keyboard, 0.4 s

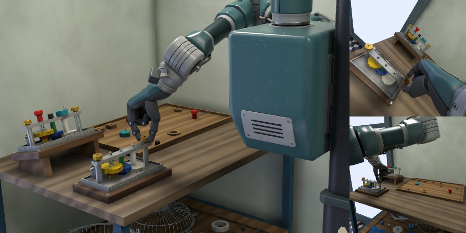R -85 422 1331, 0 100 0, -88 0 48, 8, tips 14 30 125, 16 61 126, 7 44 72, -10 41 64, -22 40 58. Camera 518, -1 27 96, 100 3 0

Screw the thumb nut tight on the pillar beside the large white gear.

> z6 thumb -7 -3 0 index 6 3 0
